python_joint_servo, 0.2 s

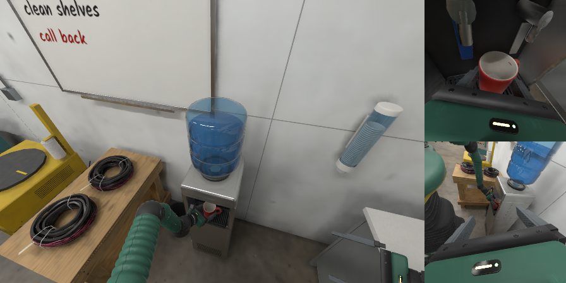R joints 67 26 4 119 45 84 0, 333 -333 1137, 41 78 -47, 88 -20 43, 110. L joints 14 96 9 75 127 47 1, 629 104 730, 69 -51 -51, -60 -80 0, 77. Torso joints 730. Base. Head 9 40. Camera 117 11 1726, 75 11 -65, 15 -99 0
right.servo_j([1.177, 0.450, 0.067, 2.075, 0.779, 1.467, -0.007])
right.gripper.move(0.110)
left.servo_j([0.244, 1.676, 0.163, 1.318, 2.215, 0.816, 0.016])
left.gripper.move(0.077)
torso.move(0.730)
base.move(0.000, 0.000, 0.000)
head.move(0.149, 0.701)

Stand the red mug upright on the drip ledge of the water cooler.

left.servo_j([0.244, 1.683, 0.163, 1.311, 2.214, 0.816, 0.016])
left.gripper.move(0.102)
